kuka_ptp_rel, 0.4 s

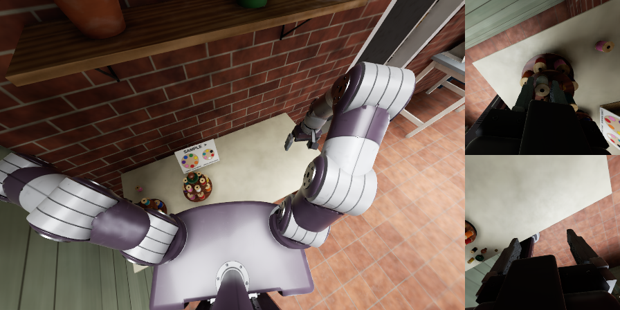R joints 25 14 28 102 0 36 -25, 385 -339 1132, 0 0 -100, 0 -100 0, 94. L joints 62 35 46 96 4 3 12, 203 454 935, 0 0 -100, 98 -21 0, 35. Torso joints 883. Base. Camera 9 -6 1743, 51 -5 -86, -10 -100 0

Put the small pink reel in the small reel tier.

R: PTP_REL {A1 0.02, A2 -0.62, A3 1.66, A4 -1.04, A5 0.01, A6 0.01, A7 -0.03}
L: PTP_REL {A1 -0.38, A2 -2.40, A3 -3.83, A4 4.66, A5 -1.31, A6 1.55, A7 1.70}
SET_torso({t1 2.0})
